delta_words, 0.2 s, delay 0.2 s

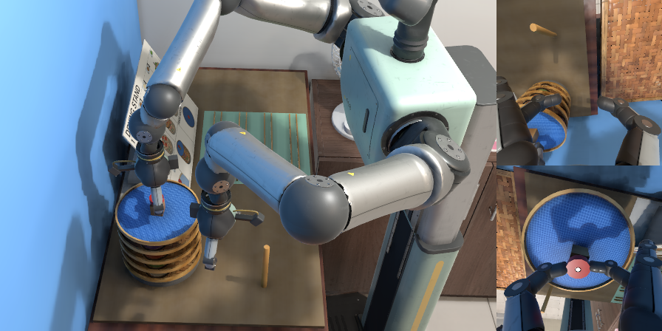R -187 1105 985, 0 100 0, -23 0 97, 28, tips 0 -25 129, 23 92 138, 0 20 130, -23 95 136. L -41 1081 827, 0 100 0, -20 0 -98, 50, tips 0 35 131, 23 -103 129, 0 -33 132, -23 -103 129. Camera 1332, 2 71 71, 100 -2 0

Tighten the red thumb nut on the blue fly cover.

R right 1 down 1 cw 50 close 16t500511496i500497502m500485493r500488507 L right 0 tipaway 0 open 1t500500500i500500500m500500500r500500500
